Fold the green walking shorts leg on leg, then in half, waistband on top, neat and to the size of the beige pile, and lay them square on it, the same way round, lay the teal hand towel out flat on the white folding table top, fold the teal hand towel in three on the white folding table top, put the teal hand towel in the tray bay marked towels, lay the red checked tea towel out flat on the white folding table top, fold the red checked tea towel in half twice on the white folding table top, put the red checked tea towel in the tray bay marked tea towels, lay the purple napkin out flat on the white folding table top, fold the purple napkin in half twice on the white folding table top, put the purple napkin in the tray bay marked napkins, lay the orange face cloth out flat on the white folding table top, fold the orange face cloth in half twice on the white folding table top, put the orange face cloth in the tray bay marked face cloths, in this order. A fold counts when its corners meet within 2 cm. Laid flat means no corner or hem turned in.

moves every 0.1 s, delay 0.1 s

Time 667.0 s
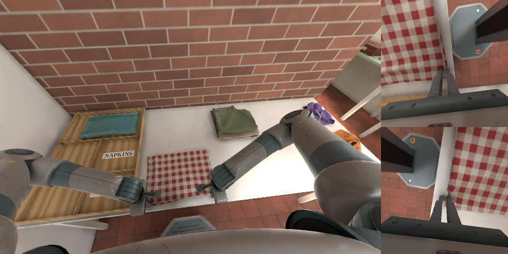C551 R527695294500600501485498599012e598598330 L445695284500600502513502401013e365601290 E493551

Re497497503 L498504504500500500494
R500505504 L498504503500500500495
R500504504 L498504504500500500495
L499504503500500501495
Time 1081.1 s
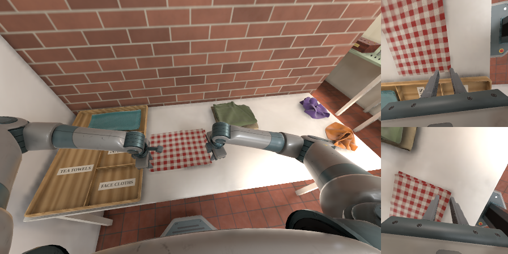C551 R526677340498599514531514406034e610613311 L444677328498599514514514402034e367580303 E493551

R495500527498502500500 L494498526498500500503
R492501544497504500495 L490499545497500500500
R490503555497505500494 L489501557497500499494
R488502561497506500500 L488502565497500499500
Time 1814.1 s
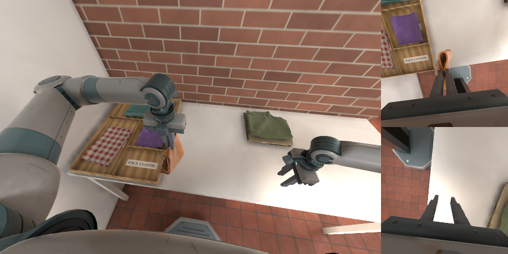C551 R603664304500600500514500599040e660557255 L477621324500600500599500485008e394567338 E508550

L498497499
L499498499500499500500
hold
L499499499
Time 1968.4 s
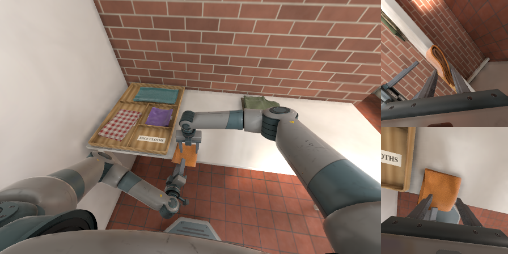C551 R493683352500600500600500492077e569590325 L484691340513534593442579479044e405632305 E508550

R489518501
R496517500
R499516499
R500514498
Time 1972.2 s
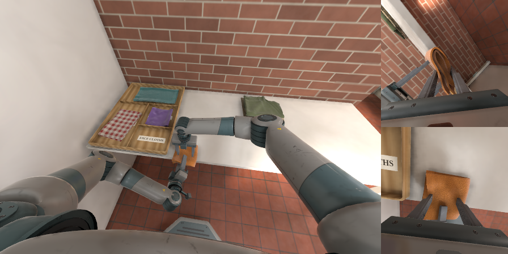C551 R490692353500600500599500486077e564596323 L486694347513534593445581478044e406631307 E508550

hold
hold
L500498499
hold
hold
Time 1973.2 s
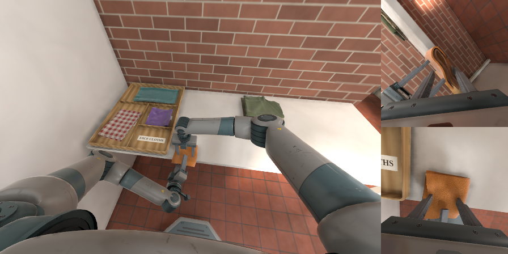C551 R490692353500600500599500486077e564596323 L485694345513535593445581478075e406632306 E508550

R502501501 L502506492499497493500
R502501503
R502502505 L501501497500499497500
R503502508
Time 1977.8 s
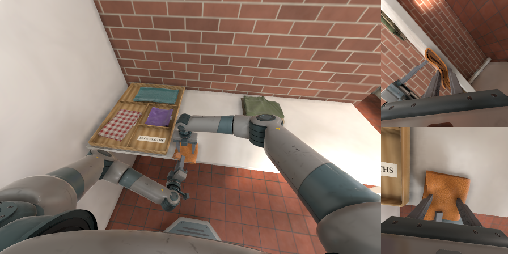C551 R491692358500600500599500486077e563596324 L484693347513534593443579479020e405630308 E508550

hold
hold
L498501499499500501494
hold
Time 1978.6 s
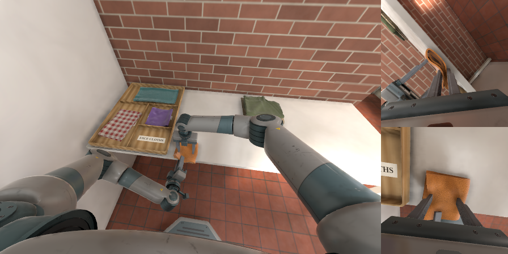C551 R491692358500600500599500486077e563596324 L484692347513534593443579480013e404630308 E508550

L497503498499500501494
L497503498499499501494
L497503498499499501494
hold
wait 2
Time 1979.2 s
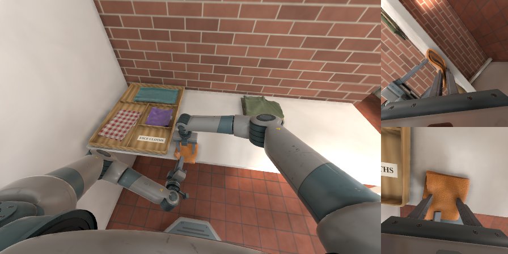C551 R491692358500600500599500486077e563596324 L484692347513533594443580480011e404630308 E508550

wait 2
R502499499
R501496499
R501490499
R502484499500500500497e503489504
R506476498e510484506
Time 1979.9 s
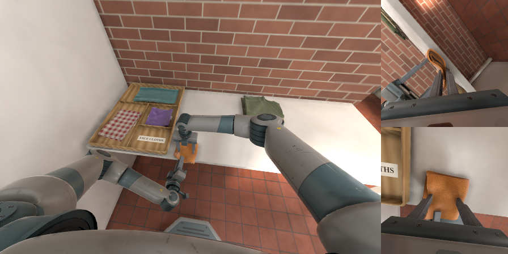C551 R491690358500600500599500486077e564595324 L484692347513533594443580480011e404630307 E508550

R511468496500499500495
R517464495
R521462494
R525466494500497500500
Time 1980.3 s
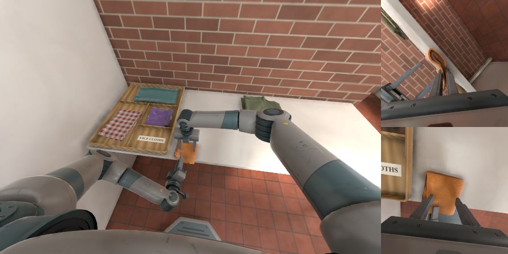C551 R493682357500600500599500486071e568590325 L483692347513533594443580480011e404630307 E508550

R526471493500494500496
R528477493500490500500
R530481492500487500500
R532484492499484500500e531484497
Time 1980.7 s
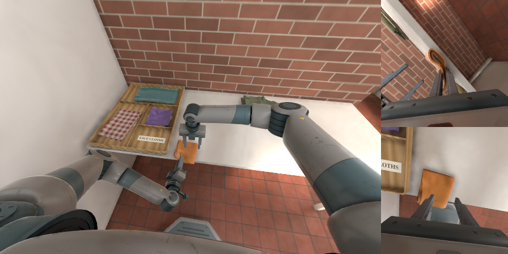C551 R502672355500600501600500493067e581583326 L483692347513533594443580480011e404630307 E508550

R535486491499483500496e532484496
R537487490499483499500
R540488489500483499500
R542488487500482500500
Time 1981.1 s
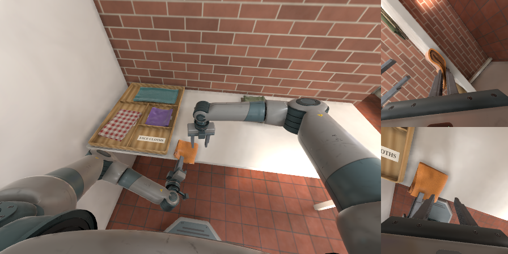C551 R511668353500600500600500509063e589579325 L483692347513533594443580480011e404630307 E508550

R544487485500482500496
R547488483500482500500
R550489481499483500500e546485480
R554491481499483500500e548484477
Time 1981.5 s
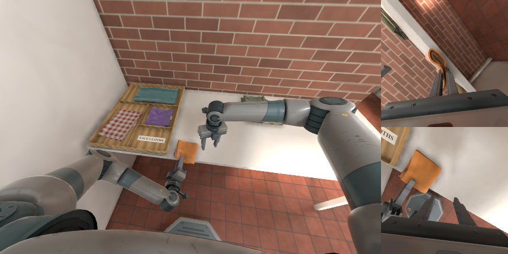C551 R525665349500600501596500528059e602575320 L483692347513533594443580480011e404630307 E508550

R557491481499483499496
R559493480500482499500 L498504498498500501500
R560493480500482499500
R562494479500482500500
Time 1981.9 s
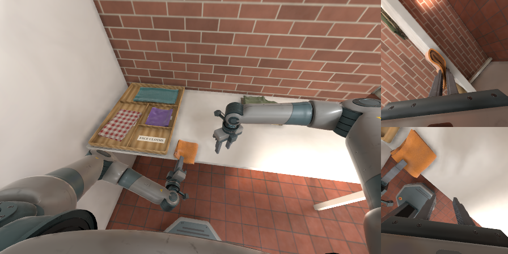C551 R544662342500600501588500548055e622569310 L483692347513533594443580480011e403630307 E508550

R564495479499483500496e549486459
R566496477499483500500e549485455
R566497476500483500500
R559498479500485499500
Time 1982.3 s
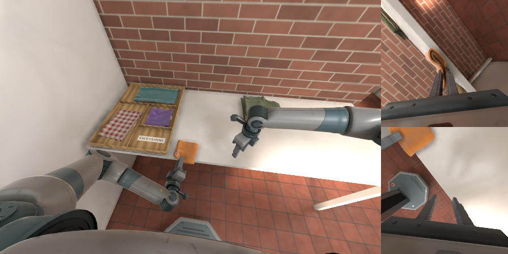C551 R562661337500600500579500562051e633566300 L483692347513533594443580480011e403630307 E508550

R547498484500488499500
R530499490
hold
hold
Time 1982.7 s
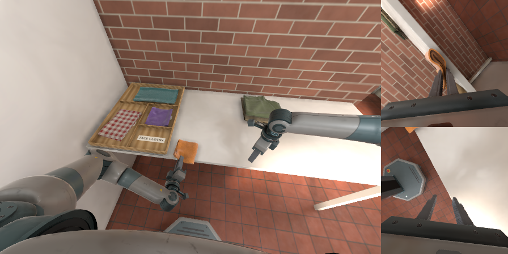C551 R579660332500600501569500573051e645563287 L483692347513533594443580480011e403630308 E508550

R501499499
R500499499500500500500
hold
hold
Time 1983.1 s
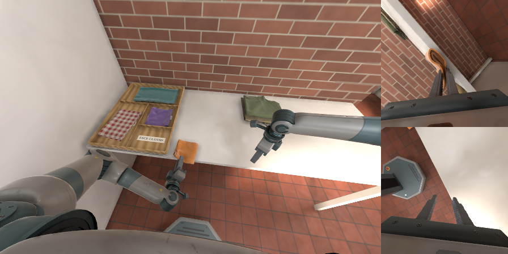C551 R580660331500600500568500573051e645563286 L483692347513533594443580480011e403630308 E508550

L498501498497498497500e500496501
L499497498495497493500
L499492499493494487500
L500487500492493484500
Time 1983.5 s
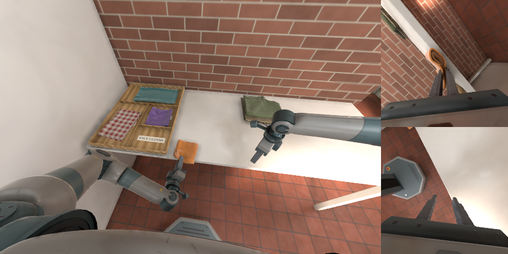C551 R580660331500600500568500573051e645563286 L483692347513534593446581478011e403630308 E508550

L500482503490491481500
L502477506488491481500
L502474510487490481500
L502471513486491482500e488483511
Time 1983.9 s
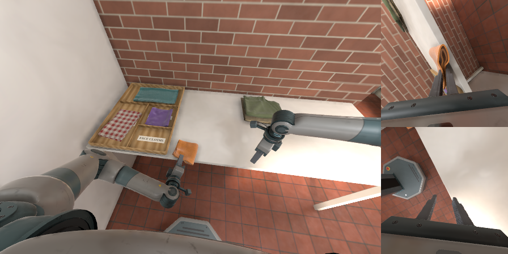C551 R580661331500600500568500573051e645563286 L483687348512543590465586464010e398627308 E508550

L502470515486491485500e489481514
L501469517487492488500e491479517
L501469518487493490500
L502469520488493491500
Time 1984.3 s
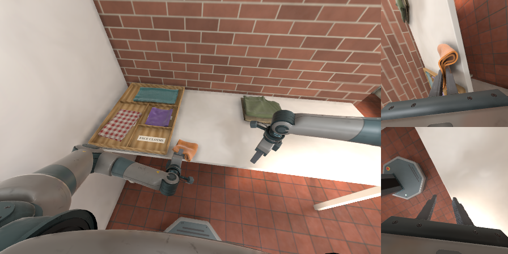C551 R580660331500600500568500573051e645563286 L484678353511554584482584448010e395621312 E508550

L503469521488495493500
L504468521489496496500
L504469522489498498500
L504469522490499500500
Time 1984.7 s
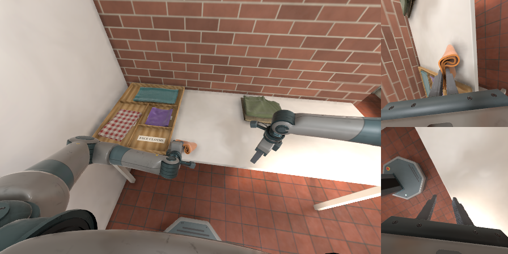C551 R580660331500600500568500573051e646563286 L485669359511562578490579439010e394616316 E508550

L503468521490499500500e503470523
L502468519491500501500
L501468517492500501500
L499469514494500501500
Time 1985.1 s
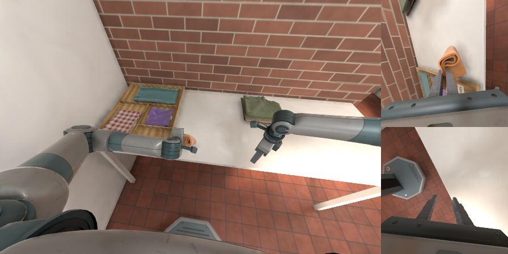C551 R580660331500600500568500573051e645563285 L486659366510570570491571430010e395605324 E508550

L498472511495500500500
L497478508496500500500
L498485505
hold
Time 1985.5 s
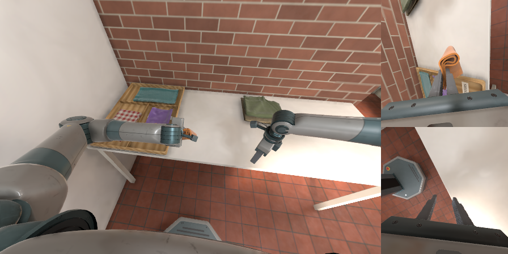C551 R580661331500600500568500573051e645563285 L486651370510574567490568427010e394601327 E508550

hold
hold
hold
L499499499
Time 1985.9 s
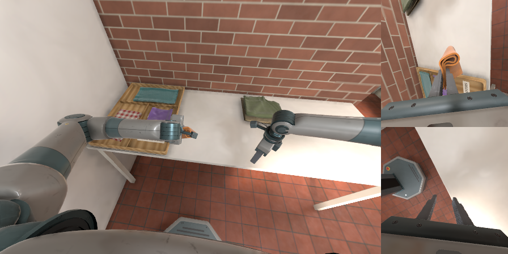C551 R580660331500600500568500573051e645563285 L486649371509574566490567426010e394599327 E508550

hold
L498499499
hold
L498499499
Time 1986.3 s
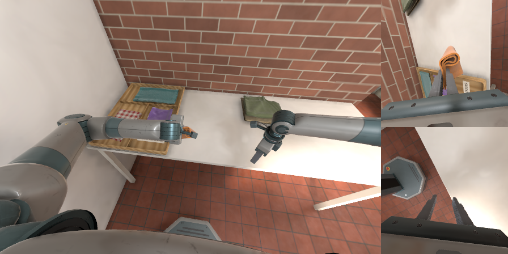C551 R580660331500600500568500573051e645563285 L485649371509574566490567426010e394599327 E508550

hold
hold
hold
hold
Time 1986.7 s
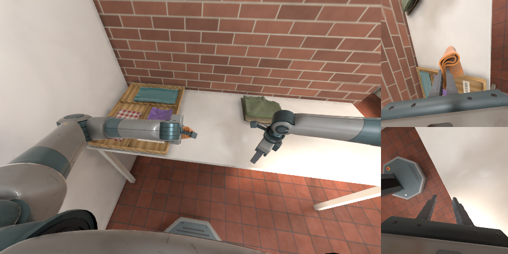C551 R580660331500600500568500573051e646563285 L485649371510574566490567426010e394599327 E508550

hold
hold
hold
hold
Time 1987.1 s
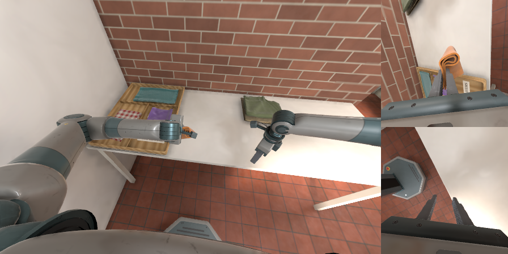C551 R580660331500600500568500573051e646563285 L485649371510574566490567426010e394599327 E508550

hold
hold
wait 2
L494499501
L489497503
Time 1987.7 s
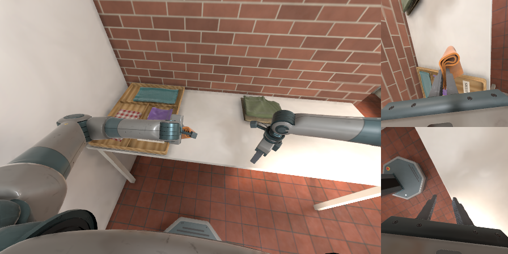C551 R580660331500600500568500573051e646563285 L485649371509574566490567426010e394599327 E508550

L482495506
L478492508
L473492510
L471492511
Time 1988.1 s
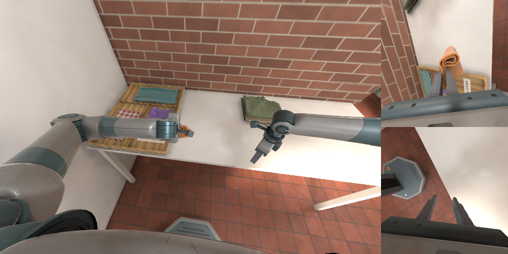C551 R580661331500600500568500573051e645563285 L481648373509574566490567426010e390597326 E508550

L469494511
L468496511e473484490
L468497511e473484489
L467497512
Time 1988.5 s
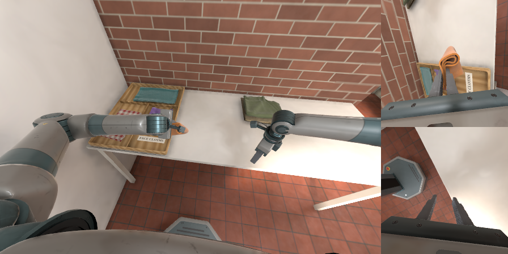C551 R580660331500600500568500573051e646563285 L472646376509574566490567426010e381593322 E508550

L465498513
L463499513
L462500513
L462500514
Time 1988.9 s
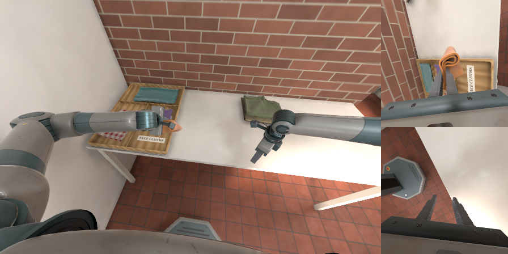C551 R580660331500600500568500573051e646563285 L461646381510574566490567426010e372588318 E508550

L461500515
L461500516
L461500516
L462499515
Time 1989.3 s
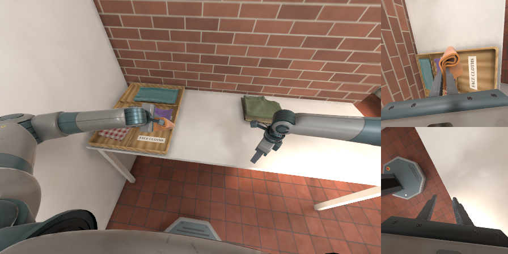C551 R580660331500600500568500573051e646563285 L450646386510574566490567426010e364584312 E508550

L466499514
L469499512e487487489
R500499499 L472500511
L474502510
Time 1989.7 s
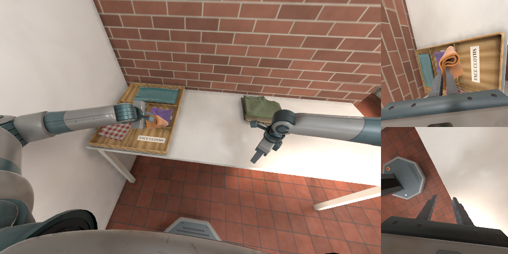C551 R580660331500600500568500573051e646563285 L438646391510574566490567426010e357580306 E508550

L476505509
L477507508
L478509508
L480510507
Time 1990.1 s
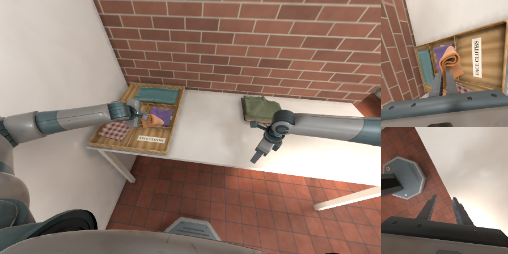C551 R580660331500600500568500573051e646563285 L430648394510574566490567426010e354578303 E508550

L484509506
L488508505
hold
L496502501
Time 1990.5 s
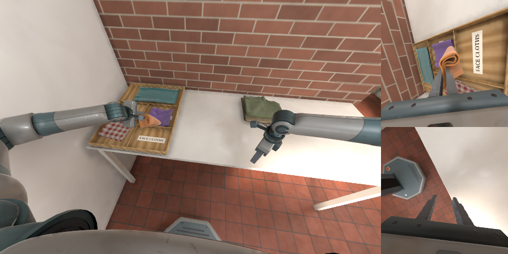C551 R580660331500600500568500573051e646563285 L425651396510574566490567426010e354578301 E508550

hold
hold
hold
hold
